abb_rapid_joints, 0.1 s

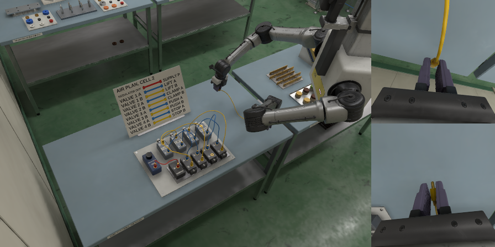R joints 61 45 -92 84 66 -66 -90, 533 -308 89, 6 -6 -100, -70 -72 0, 14. L joints 71 3 -125 113 61 -68 77, 240 -24 88, -6 5 -100, -69 -72 0, 14. Torso joints 535. Base. Camera 666 1173 1422, 2 -65 -76, -100 -9 4
T_ROB_R: MoveAbsJ [61.2,45.1,-92.3,84.1,65.6,-65.8,-90.1], vmax, fine, tool0;
T_ROB_R: g_MoveTo 13.7;
T_ROB_L: MoveAbsJ [70.9,2.7,-125.3,112.6,60.6,-67.6,77.4], vmax, fine, tool0;
T_ROB_L: g_MoveTo 13.7;
Set_torso [535.1];
Set_base [0.0,0.0,0.0];

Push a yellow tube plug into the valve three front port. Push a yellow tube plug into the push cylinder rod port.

T_ROB_R: MoveAbsJ [62.2,45.8,-90.3,83.2,76.8,-68.6,-96.6], vmax, fine, tool0;
T_ROB_R: g_MoveTo 0.0;
T_ROB_L: MoveAbsJ [72.7,3.8,-125.2,117.6,50.9,-67.8,83.8], vmax, fine, tool0;
T_ROB_L: g_MoveTo 0.0;
